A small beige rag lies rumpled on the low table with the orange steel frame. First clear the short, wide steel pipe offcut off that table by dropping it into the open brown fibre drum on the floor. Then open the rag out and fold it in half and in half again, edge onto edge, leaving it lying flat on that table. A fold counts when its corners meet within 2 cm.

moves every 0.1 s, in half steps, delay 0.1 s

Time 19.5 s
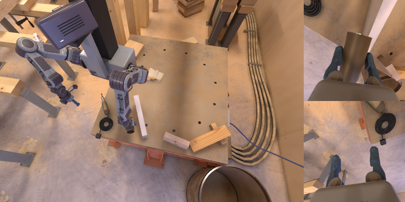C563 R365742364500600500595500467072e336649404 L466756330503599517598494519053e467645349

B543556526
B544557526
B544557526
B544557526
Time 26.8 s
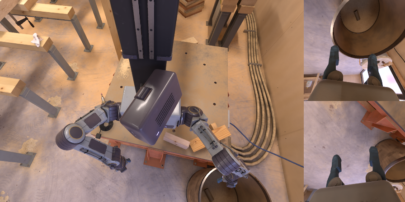C563 R459750268500600500577500564063e424650286 L610769245506596471593484466066e574667266

R526516499500456500500 L366476531517566494495
R526514499500458500500 L360478532515564493500
R524514498500462498495 L358480530515560495500
R522512498500464498500e518510486 L358484530515558495500
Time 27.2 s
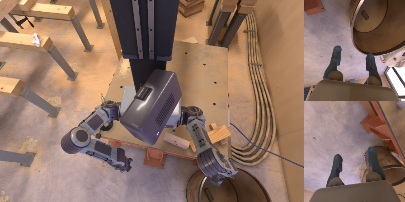C563 R463752267500600500561500579062e428651283 L590765249501597477576484437061e560663265

R522512500500466500497e518512486 L358486530515556495495e390468533
R522512500500466500500e519510488 L358488532515554495500e411458545
R520512498500466500497 L360488532515554495497e430450555
R520512500500468500500 L360486530513552495500e444450559
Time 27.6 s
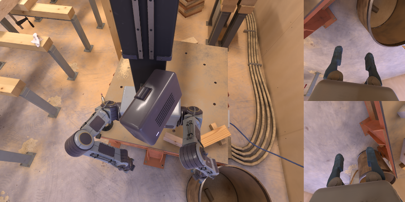C563 R467754267500600500543500590055e432653281 L566763254498599485551488415054e541657270

R520512498500470500500 L358486530513552493497e454454558
R520510498498470498500 L358488528513552493500e467460551
R518510498498470498494 L362488528513550495497e478468542
R518510500500470500500 L367488527511548495500e489478531
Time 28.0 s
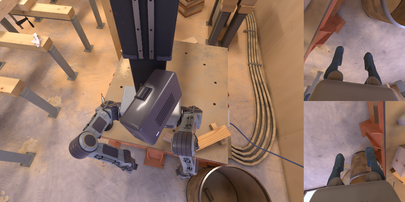C563 R471756267500600500526500597052e436654279 L543761259498600493523494403049e532649280

R516510500500472500495 L377488526510544497497e496484520
R516508500500476500500 L393490523508538497500e503492506
R512506499500482500500 L422492516506528499500e506498499
L455494510e504500496
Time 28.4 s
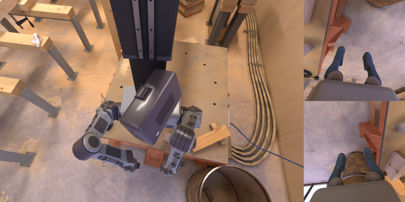C563 R473758267500600500509500600044e439655278 L521759263500600499496499400044e531646284

L481498504502508500500e502500498
Le502500498
hold
hold
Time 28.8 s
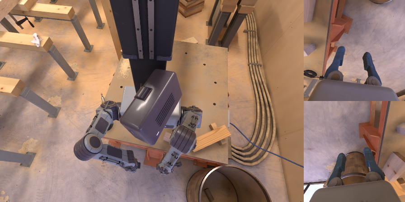C563 R474758267500600500507500600044e440655278 L519758264500600500493500400044e531646283

hold
L500500498e515500491
Le530502481
Le534504479
hold
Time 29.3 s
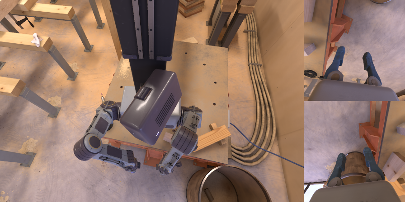C563 R474758267500600500507500600044e440655278 L519758263500600500493500400044e535647281

hold
R500500500
hold
hold
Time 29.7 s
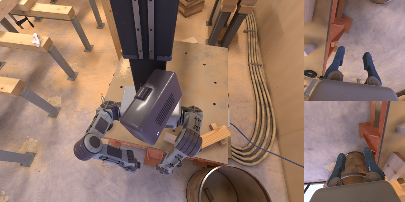C563 R474758267500600500507500600044e440655278 L519758263500600500493500400044e536647280

B499500500
B496499499
B491499497
B486499496
L500500504 B480498494
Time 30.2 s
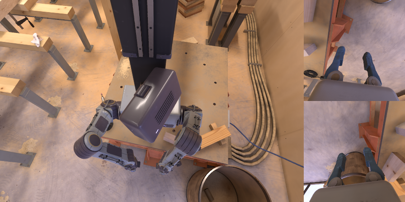C563 R473758270500600500508500600044e439655282 L518758267500600500492500400044e536647284

B474497492
B468497491
B464497490
B459496488
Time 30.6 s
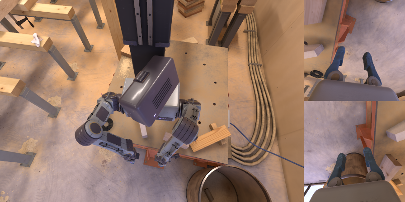C563 R471758284500600500511500599044e438655297 L516758279500600500489500401044e534647296

B454496486
B450496485
B446495484
B443495483
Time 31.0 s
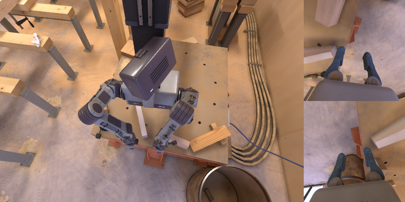C563 R469758304500600500515500599044e436655314 L514758297500600500486500401044e533647310

B439495482
B436494482
B433494481
B431494480
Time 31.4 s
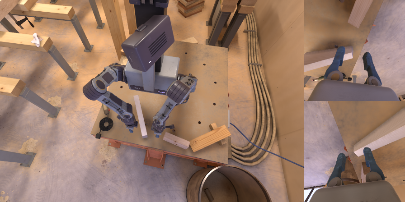C563 R467758337500600500521500598044e435655352 L511758327500600500479500402044e531647342

B429494479
B428494479
B427494478
B426494478
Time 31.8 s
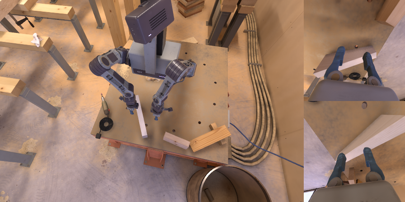C563 R467758370500600500527500596044e436655388 L511758358500600500473500404044e531647372

B426494478
B426494478
B427494479
B428494479
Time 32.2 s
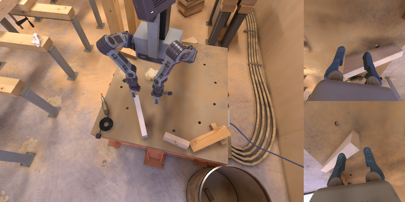C563 R470758405500600500533500594044e440655424 L512758390500600500467500406044e534647402

B430494479
B432494480
B434494481
B437495482
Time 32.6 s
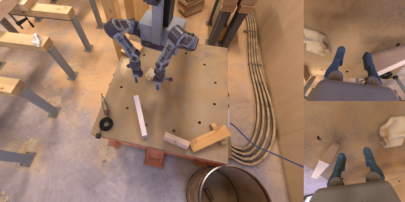C563 R474758437500600500539500592044e445655458 L515758419500600500461500408044e537647430

B440495482
B444495483
B448495485
B452496486
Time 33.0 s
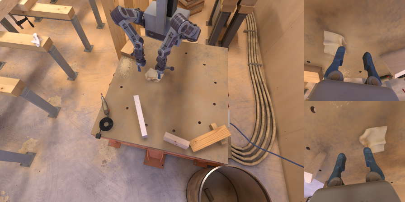C563 R478758460500600500543500590044e450655479 L519758441500600500457500410044e541647447

B456496487
B461496489
B466497490
B471498491
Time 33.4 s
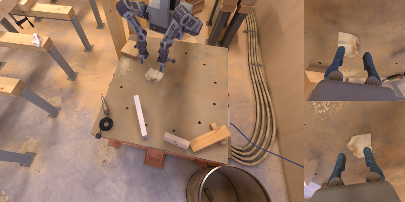C563 R483758481500600500547500588044e457655505 L523758460500600500453500412044e546647468

B477498493
B482498495
B488498497
B493499498
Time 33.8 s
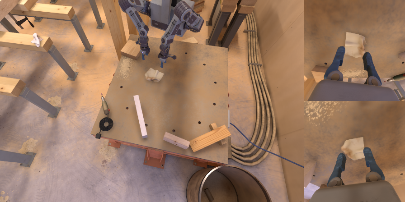C563 R486758490500600500548500588044e459655514 L525758468500600500452500412044e548647476

hold
hold
hold
hold
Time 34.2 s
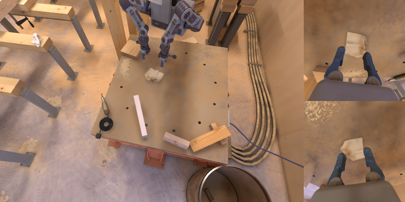C563 R486758490500600500548500588044e459655514 L525758468500600500452500412044e548647476

hold
hold
hold
R512534497 L497534506e488528475
R526570497498500502500 L495570514498500502500e477562449
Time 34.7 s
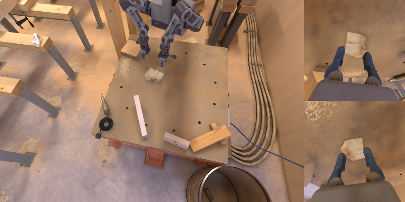C563 R486759490500600500548500588044e460656513 L525759468500600500452500412044e548648475

R539602494 L494602519e464594436
R545616494496500502500 L494616521496500502500e462612438
R545624494 L494622521496500502500e465626444
R541624496496500502500 L494624521e473632453
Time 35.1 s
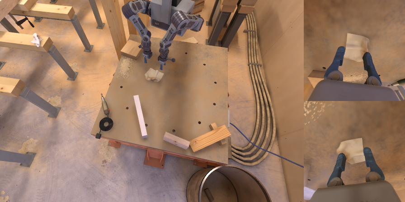C563 R492775489499600499548501588044e466671502 L524775471500600499452499412044e542665465

R530618497 L496618516e486630458
R520608498496500500500e518604480 L499610510498500502500e491618473
R508590501e501592490 L500590504e493594487
R502572502e492574499 L500572502e494572495
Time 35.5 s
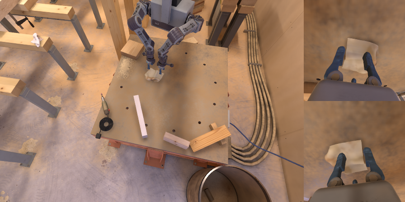C563 R497795488499600498548502587044e471689498 L523795473499600498452498412044e539686460

R498550502 L500550502
R500534500 L502534500
hold
R500508500
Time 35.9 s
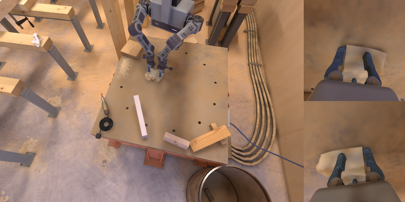C563 R497803488499600498548503587044e470696498 L523803474499600498452498412044e539692460

R500504500 L500504500
hold
L500504500500500500500
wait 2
R498506496502500500490 L498506496500500500490
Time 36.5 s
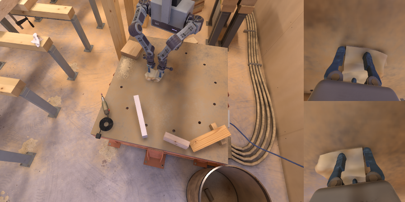C563 R497804488498600497549504587044e470696498 L523804474498600497452496412044e539692460

R497508494502500500490 L497508494502500500490
R495508489500500500490 L495508489502500498490
R495508489500498498490 L495508487502500498490
R495508491502498498490 L495508489502500498490
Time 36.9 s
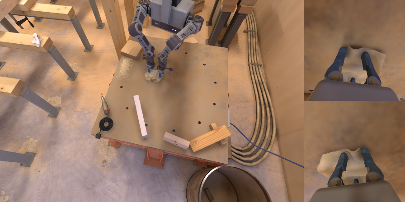C563 R496804486498600496548504587029e470696498 L522804472498600497452496412032e539692460

R497508492502500498490 L495508489502500500490
R497508494502500498490 L497508492502500500490
R498508496502500498491 L498508496502500498490
R498508498502500498493 L500508498502500498491
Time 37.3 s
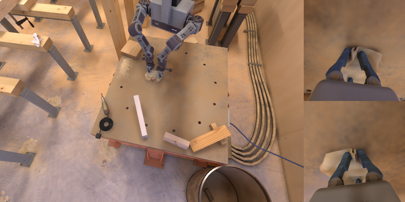C563 R495804484498600496548504588010e470696498 L521804470498600497452496412013e539692459

R500506500502500498495 L500508500502500498494
L502506502
hold
hold
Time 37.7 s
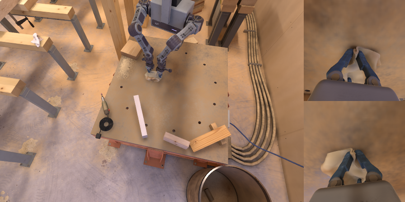C563 R494804484498600497548504588004e470696498 L521804469498600497452496412005e539692459

R502506504
R502506504502500500490
R500488500 L502488498
R495456491 L499456490
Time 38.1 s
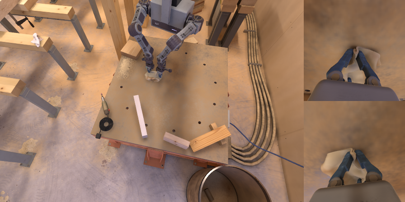C563 R494804484498600497548503588004e470696498 L521804469498600497452497412005e539692459

R490422481 L494422479
R481398468 L487398467
R472394455 L481394450
R462400440502500498500e476426520 L475400431502500498500
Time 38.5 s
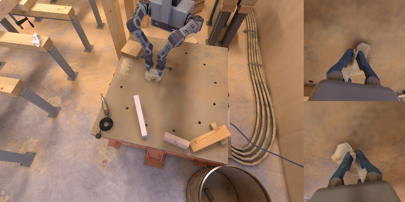C563 R492791480498600497548503588004e468687498 L520791465498600497452497412005e541682459

R457410427504500498500e480444518 L470410419504500498500
R454422421504500496500e486460515 L469422410504500496500
R466452442 L479450434
R490492483502500498500 L498492478502502498500
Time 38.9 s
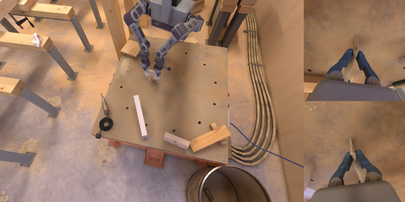C563 R485776467500600499548501588004e465675502 L514776450500600499452499412005e547669458

R513536527 L517536526
R530568559 L534568558
R537584570 L539584570
R537588570 L539588568
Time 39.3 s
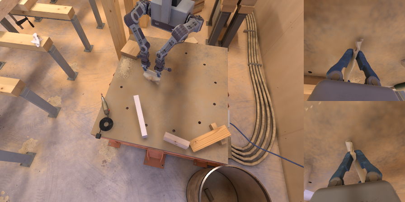C563 R488784474500600500548500588004e466680500 L518784457500600500451500413005e545675457

R537584568 L540584566e484568494
R537578568 L540576566
R539564572 L541564570
R542548579 L544548579
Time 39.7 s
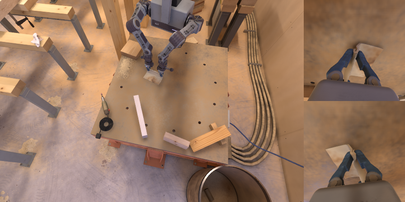C563 R494798485500600500548500588004e468691498 L525798468500600500451500413005e542686457

R542534583 L544534581
R542524579e514534497 L543524577
R532516562e514524497 L534516560
R520508536e508516499 L521508534
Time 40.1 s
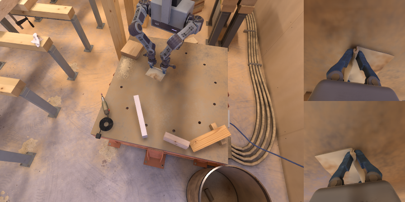C563 R502803498500600500548500588004e471696498 L532803481500600500451500413005e539692459

hold
hold
hold
hold
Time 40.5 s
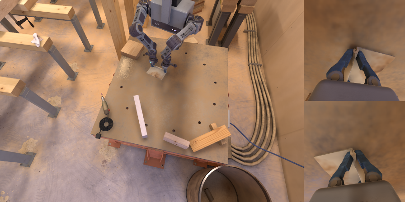C563 R503803500500600500548500588004e472697498 L533803483500600500451500413005e539692459

hold
R498500500
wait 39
R495482493500508500500 L497478494500506500500
R489464487500514500500 L489458485500512500500
R481456474500516500500 L479450470500514500500
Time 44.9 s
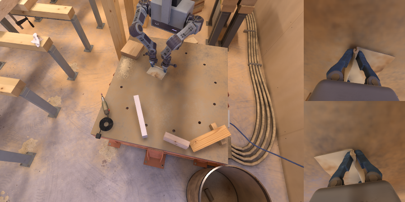C563 R502801500500600500550500587004e470695498 L533801483500600500450500414005e539689459

R473462465 L470458457
R466476458 L463472448500506498500
R462490454 L459488444
R462508454 L457510443
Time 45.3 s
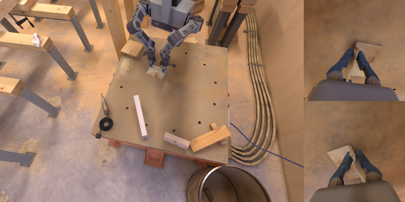C563 R498796494500600500555500584004e467689499 L527795475500600500445500417005e540683459

R466522458 L463528450
R477530472 L475536465e501536494
R488530483 L486534480
R493522493 L495524491
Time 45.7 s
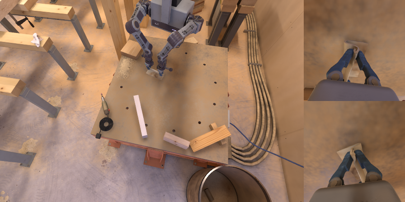C563 R493798487500600500555500583004e466691499 L522798468501600500445500417005e540686459

hold
hold
hold
hold
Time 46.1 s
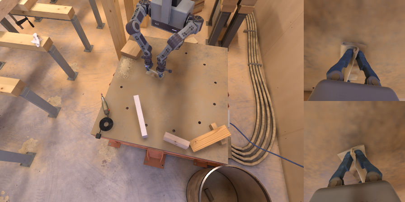C563 R492801487500600500555500584004e466693499 L521801467500600500445500417005e540689458

hold
R500500500500500500526 L502500500500500500525
hold
L500500498
hold
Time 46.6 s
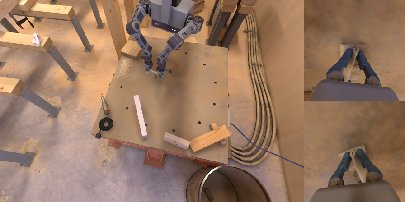C563 R492801487500600500555500583020e466693499 L521801467500600500445500417014e540689458

hold
hold
R500496500500500500513 L500496500500500500513
R500472498 L498472498
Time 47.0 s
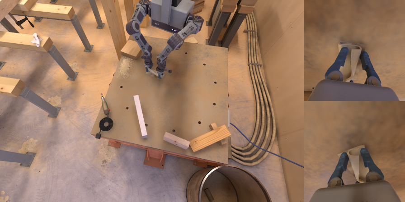C563 R492801487500600500555500584030e466693499 L521801467500600500445500417034e540689458

R498446496500500500520 L496446496500500500514
R494434495 L496434496500496500500
R490438497502500500510e483452510 L496438498500490500500
R482448502 L496446502500476500500
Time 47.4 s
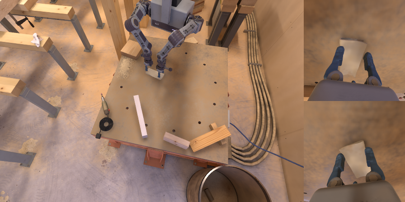C563 R491791486500600499555500583053e464685500 L521791466500600500446500416048e542680458

R475456508502500500503 L495454506500460500500
R463462510 L495460510500440500500
R456466514500500500503 L495464512502426500500
R452470515 L495468514502416500500
